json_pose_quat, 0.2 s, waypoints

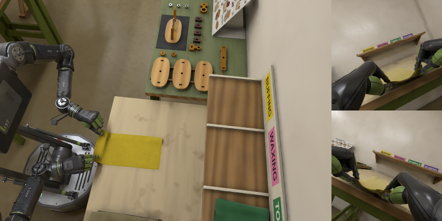R 393 -68 29, 61 44 -66, 72 5 70, 0, tips 14 40 126, 16 55 127, 6 44 63, -10 41 57, -21 41 52. L 392 50 33, 62 -42 -66, -72 3 -70, 0, tips 15 -39 125, 16 -52 126, 6 -44 64, -10 -41 57, -21 -41 52. Base. Camera 760 -387 1145, -6 47 -88, 99 12 -1
{"right": {"position": [0.393, -0.068, 0.029], "rotation": [0.114, 0.565, 0.715, 0.396], "gripper": 0.000, "thumb": [0.014, 0.040, 0.126], "index": [0.016, 0.055, 0.127], "middle": [0.006, 0.044, 0.063], "ring": [-0.010, 0.041, 0.057], "little": [-0.021, 0.041, 0.052]}, "left": {"position": [0.392, 0.050, 0.033], "rotation": [0.119, -0.572, 0.709, -0.395], "gripper": 0.000, "thumb": [0.015, -0.039, 0.125], "index": [0.016, -0.052, 0.126], "middle": [0.006, -0.044, 0.064], "ring": [-0.010, -0.041, 0.057], "little": [-0.021, -0.041, 0.052]}, "base": [0.000, 0.000, 0.000]}

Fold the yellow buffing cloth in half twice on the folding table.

{"right": {"position": [0.399, -0.069, 0.044], "rotation": [0.065, 0.597, 0.712, 0.364], "thumb": [0.016, 0.055, 0.121], "index": [0.018, 0.041, 0.122], "ring": [-0.011, 0.042, 0.057], "little": [-0.021, 0.042, 0.051]}, "left": {"position": [0.396, 0.049, 0.048], "rotation": [0.069, -0.604, 0.706, -0.364], "thumb": [0.016, -0.051, 0.121], "index": [0.018, -0.041, 0.122], "middle": [0.006, -0.045, 0.063]}}
